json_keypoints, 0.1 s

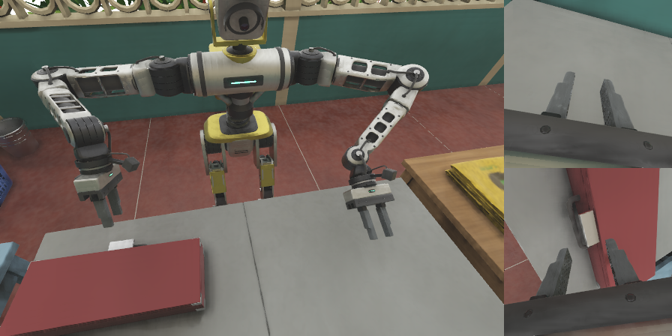R 399 -374 146, 47 -1 -88, 88 -2 47, 44. L 543 283 105, 92 2 -39, 2 -100 0, 34. Base. Camera 735 -98 646, -65 13 -75, 18 98 2
{"right": {"points": [342.4, -373.1, 252.1, 370.9, -373.7, 131.2, 427.4, -375.0, 161.5]}, "left": {"points": [432.1, 281.4, 151.8, 543.1, 256.5, 105.1, 542.1, 310.2, 104.9]}, "base": [0.0, 0.0, 0.000]}

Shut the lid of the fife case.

{"done": true}
